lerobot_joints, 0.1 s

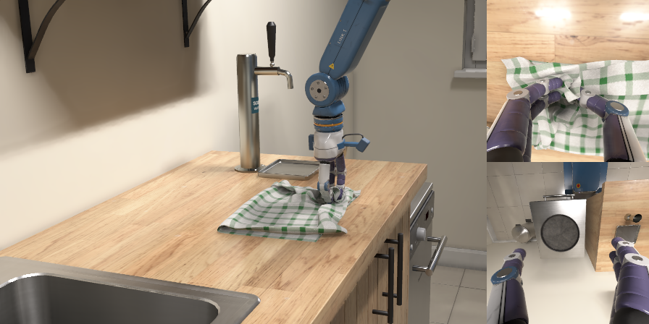R joints 165 1 84 -1 -79 -90, 533 -234 1334, 0 0 -100, 0 100 0, 126, tips 0 -75 146, 12 74 147, -12 74 147. L joints 129 40 103 -44 -29 -82, 481 387 929, 0 -8 -100, 0 100 -8, 13, tips 0 13 142, 12 -16 144, -12 -18 145. Torso joints 838. Camera 76 1709 1340, 40 -88 -23, -91 -41 -4
{"right_j1.pos": 164.5, "right_j2.pos": 1.3, "right_j3.pos": 84.4, "right_j4.pos": -1.3, "right_j5.pos": -79.2, "right_j6.pos": -90.3, "right_grip.pos": 100, "right_thumb_x.pos": 0.0, "right_thumb_y.pos": -74.9, "right_thumb_z.pos": 145.6, "right_index_x.pos": 11.5, "right_index_y.pos": 73.6, "right_index_z.pos": 146.7, "right_middle_x.pos": -11.5, "right_middle_y.pos": 73.6, "right_middle_z.pos": 146.7, "left_j1.pos": 129.5, "left_j2.pos": 39.5, "left_j3.pos": 102.5, "left_j4.pos": -44.0, "left_j5.pos": -28.8, "left_j6.pos": -81.8, "left_grip.pos": 10, "left_thumb_x.pos": 0.0, "left_thumb_y.pos": 13.4, "left_thumb_z.pos": 142.2, "left_index_x.pos": 11.5, "left_index_y.pos": -15.7, "left_index_z.pos": 144.5, "left_middle_x.pos": -11.5, "left_middle_y.pos": -17.7, "left_middle_z.pos": 144.5, "t1.pos": 838.3}

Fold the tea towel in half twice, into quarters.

{"right_j1.pos": 164.5, "right_j2.pos": 1.2, "right_j3.pos": 84.4, "right_j4.pos": -1.2, "right_j5.pos": -79.2, "right_j6.pos": -90.3, "right_grip.pos": 100, "right_thumb_x.pos": 0.0, "right_thumb_y.pos": -74.9, "right_thumb_z.pos": 145.6, "right_index_x.pos": 11.5, "right_index_y.pos": 73.6, "right_index_z.pos": 146.8, "right_middle_x.pos": -11.5, "right_middle_y.pos": 73.6, "right_middle_z.pos": 146.8, "left_j1.pos": 129.5, "left_j2.pos": 38.5, "left_j3.pos": 103.4, "left_j4.pos": -45.6, "left_j5.pos": -28.0, "left_j6.pos": -79.5, "left_grip.pos": 13, "left_thumb_x.pos": 0.0, "left_thumb_y.pos": 15.7, "left_thumb_z.pos": 143.9, "left_index_x.pos": 11.5, "left_index_y.pos": -16.1, "left_index_z.pos": 144.9, "left_middle_x.pos": -11.5, "left_middle_y.pos": -17.9, "left_middle_z.pos": 145.1, "t1.pos": 838.3}
